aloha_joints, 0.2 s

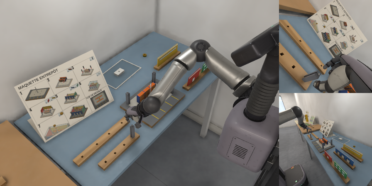R joints 111 15 58 105 -116 -65 107, 505 39 858, 0 0 -100, 99 -13 0, 24, tips 13 14 105, 13 65 106, 5 37 62, -9 34 55. Torso joints 715. Base. Camera 38 683 1809, 40 -60 -69, -84 -55 -1
[1.938, 0.267, 1.009, 1.830, -2.028, -1.137, 1.866, 0.29, 0.013, 0.014, 0.105, 0.013, 0.065, 0.106, 0.005, 0.037, 0.062, -0.009, 0.034, 0.055, 0.715, 0.000, 0.000, 0.000]

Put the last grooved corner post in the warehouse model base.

[1.895, 0.244, 0.976, 1.805, -2.078, -1.113, 1.897, 0.20, 0.013, 0.019, 0.105, 0.013, 0.060, 0.106, 0.005, 0.037, 0.062, -0.009, 0.034, 0.055, 0.715, 0.000, 0.000, 0.000]
